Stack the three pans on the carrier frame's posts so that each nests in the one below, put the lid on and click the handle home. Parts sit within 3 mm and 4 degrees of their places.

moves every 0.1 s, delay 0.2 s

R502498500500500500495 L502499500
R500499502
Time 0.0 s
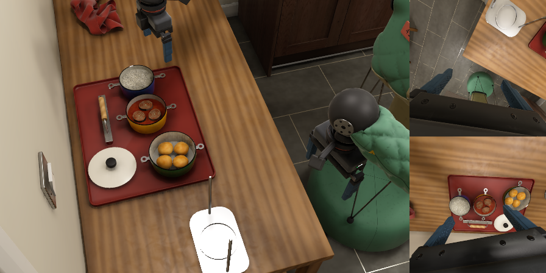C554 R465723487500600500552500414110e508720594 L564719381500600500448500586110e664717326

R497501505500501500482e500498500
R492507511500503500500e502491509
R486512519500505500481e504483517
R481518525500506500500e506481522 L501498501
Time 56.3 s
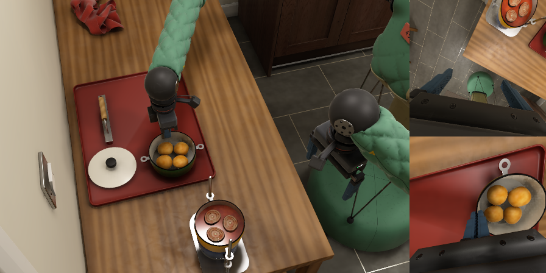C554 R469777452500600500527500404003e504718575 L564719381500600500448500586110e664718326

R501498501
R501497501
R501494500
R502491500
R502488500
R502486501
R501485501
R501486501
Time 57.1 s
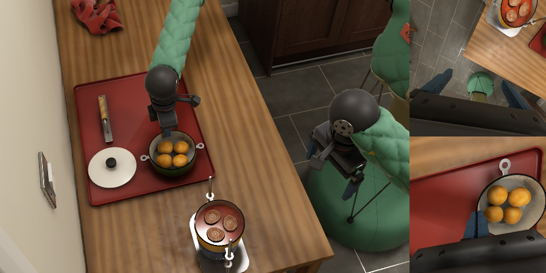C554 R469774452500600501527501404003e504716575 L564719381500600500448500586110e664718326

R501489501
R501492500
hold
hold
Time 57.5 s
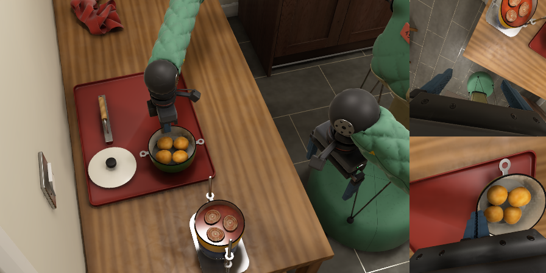C554 R470770452500600501527501404003e504715575 L564719381500600500448500586110e664718326

hold
R501496501
R501494501
R501491501
R501488501
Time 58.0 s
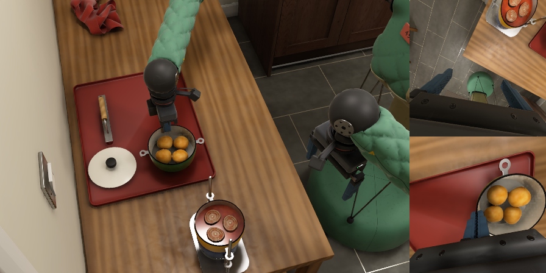C554 R470769452500600501527501404003e504714575 L564719381500600500448500586110e664718326

R501485501
R500481500
R501478500
R502475499499501500500
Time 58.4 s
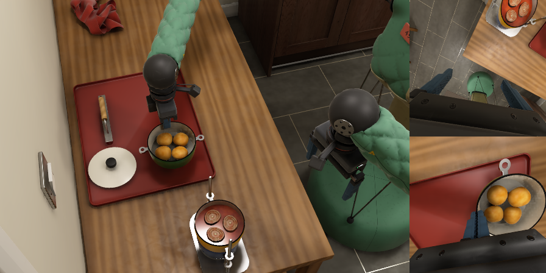C554 R469764453500600501527501404003e504712575 L564719381500600500448500586110e664718326

R502472498499504500500
R502469498499507500500
R504465496499511500500
R506464495499514500500
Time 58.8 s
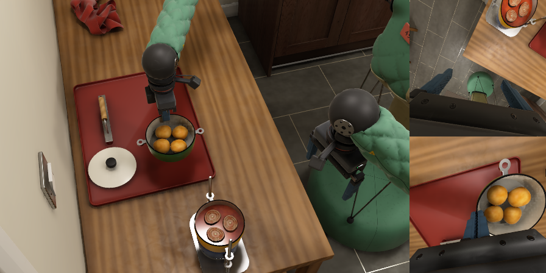C554 R470755452500600500523500403003e504709575 L564719381500600500448500586110e664718326

R507462493499516500500e499485483
R508462492499517499500e500484484
R510463490499517500500
R513466487499516500500
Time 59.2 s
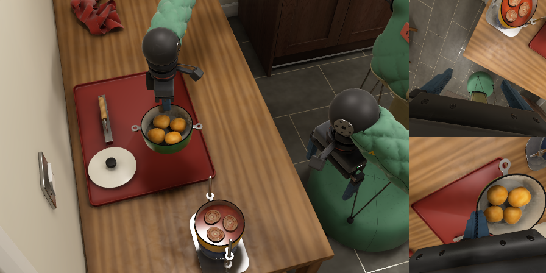C554 R472739449500600500499500400003e504701571 L564719381500600500448500586110e664717326

R517467483499517500500
R519472481499517500500
R521475478499517500500
R521479476499516500500
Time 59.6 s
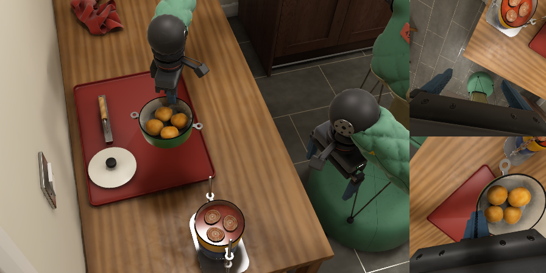C554 R478726442500600500474500403003e504694565 L564719381500600500448500586110e664718326

R523482473499517500500
R523484473499517501500
R523485472499516501500
R523486472499516500500e504491466
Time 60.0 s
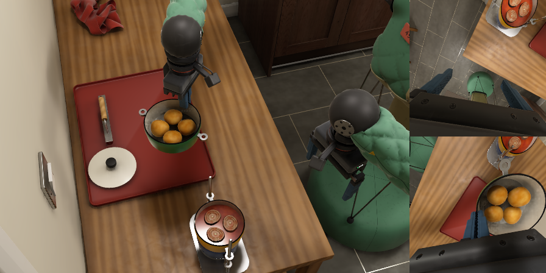C554 R487719431500600500451500413003e505690554 L564719381500600500448500586110e664718326

R523487471499517500500
R523489471499517501500
R523492469499517501500
R521495469498516501500
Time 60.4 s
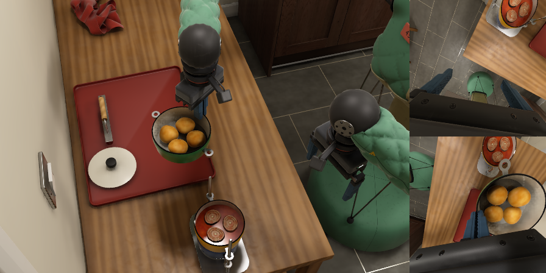C554 R495715420500600500433500426003e506686545 L564719381500600500448500586110e664717326

R520496469498516501500
R518496471499517500500
R520497470499517500500
R520500469499517501500
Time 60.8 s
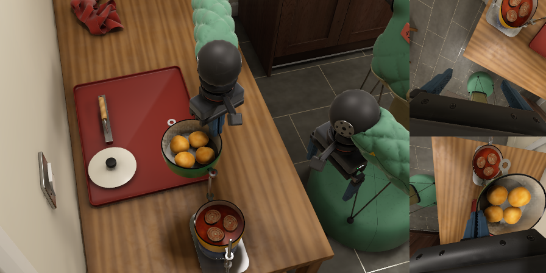C554 R505714405500600499415499447003e510683529 L564719381500600500448500586110e664717326

R521503470499516501500
R521505470499516501500
R519508472499510501500
R518511474
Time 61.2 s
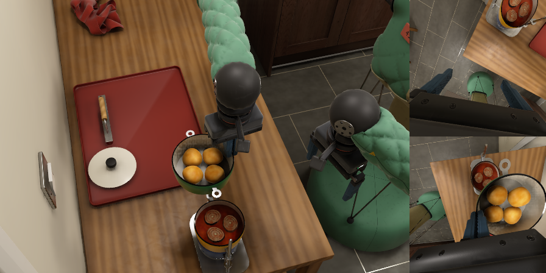C554 R513716391499600499405499469003e514682517 L565719381500600500448500586110e664717326

R515514478
R513517483e508511474
R510518488e506512479
R506518492e505511482
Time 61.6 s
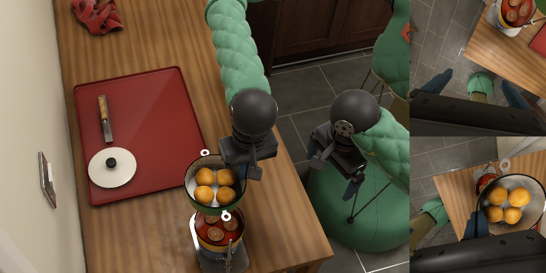C554 R520723381499600499404499472003e517685507 L564719381500600500448500586110e663717326

R503517496
R502515499
R501511501
R501508502
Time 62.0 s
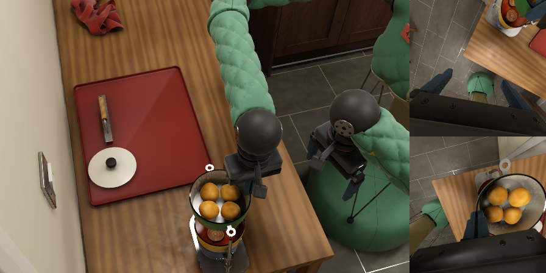C554 R521730378499600499404499472003e517687505 L564719381500600500448500586110e663718326

R501504501500501501500
R502502501
hold
hold
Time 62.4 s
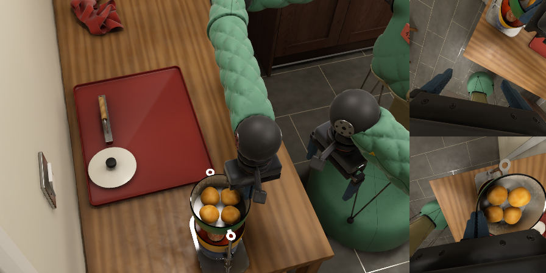C554 R522734378499600499404499473003e517690505 L564719381500600500448500586110e663718326

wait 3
R500497502
hold
R500497502
hold
hold
R500498502
R500500502500499500500
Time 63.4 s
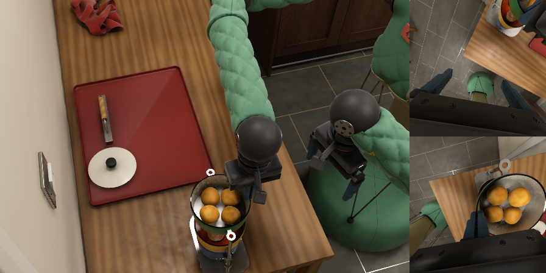C554 R522734378499600499404499473003e517690505 L564719381500600500448500586110e663718326

R500501502
R500501502
R500501502
R500501502
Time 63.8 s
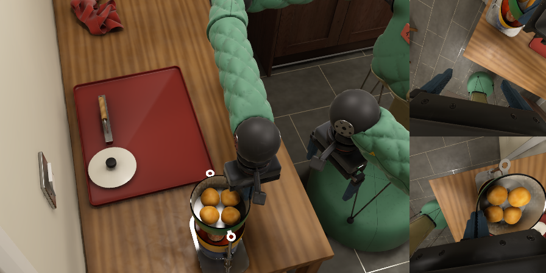C554 R521736378500600500404499472003e517691505 L564719381500600500448500586110e663718326

R500501501
R501501501
R501501501
R500501501
